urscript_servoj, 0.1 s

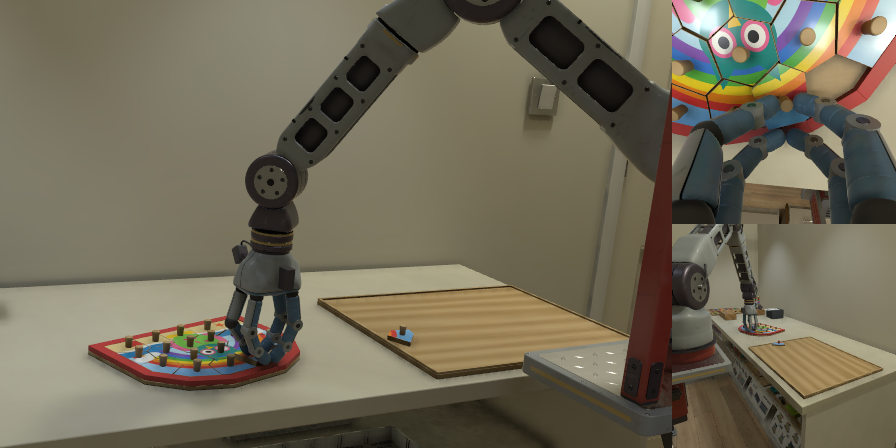R joints -50 47 98 -1 35 132, 652 453 33, 1 0 -100, 16 -99 0, 10, tips 18 -11 145, 18 16 146, -18 9 146, -18 -6 146. Torso joints 429. Camera -451 1001 478, 84 -50 -20, -49 -87 9
servoj([-0.8778, 0.8218, 1.7050, -0.0132, 0.6032, 2.2984])
rq_move(234)
set_thumb([0.018, -0.011, 0.145])
set_index([0.018, 0.016, 0.146])
set_middle([-0.018, 0.009, 0.146])
set_ring([-0.018, -0.006, 0.146])
set_torso([0.429])

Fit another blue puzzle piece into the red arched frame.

servoj([-0.8709, 0.7824, 1.7182, -0.0115, 0.6320, 2.2899])
rq_move(195)
set_thumb([0.019, -0.023, 0.146])
set_index([0.018, 0.024, 0.146])
set_middle([-0.018, 0.020, 0.146])
set_ring([-0.018, -0.020, 0.146])
